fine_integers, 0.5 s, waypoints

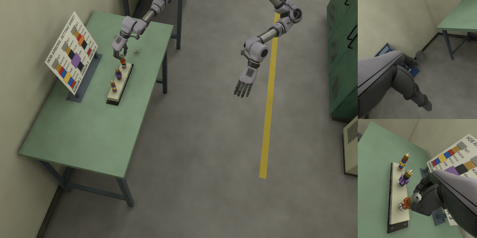R 463 -344 164, -1 1 -100, 96 -29 -1, 22, tips 15 28 124, 22 67 125, 5 65 125, -12 42 56, -28 39 51. L 408 432 305, 0 0 -100, -100 0 0, 96, tips 15 12 123, 26 -105 124, 5 -106 125, -16 -106 122, -40 -102 103. Base. Camera 1473 570 1677, -45 -21 -87, -48 88 3
46264,-34354,16389,-25112,-18618,-7,2250,1508,2810,12427,2222,6650,12485,500,6468,12474,-1167,4185,5626,-2759,3946,5135,40764,43216,30491,-22213,22199,9,9600,1504,1199,12309,2592,-10544,12443,500,-10620,12530,-1612,-10633,12169,-3973,-10203,10318,0,0,0

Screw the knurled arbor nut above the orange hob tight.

46423,-34361,16364,-31297,-2980,-38,780,1727,4326,12018,2124,5977,12315,500,5836,12297,-1155,4190,5609,-2736,3956,5122,40790,43199,30499,-22215,22204,-6,9600,1501,1195,12310,2592,-10540,12445,500,-10616,12531,-1611,-10632,12169,-3972,-10201,10319,0,-3,0
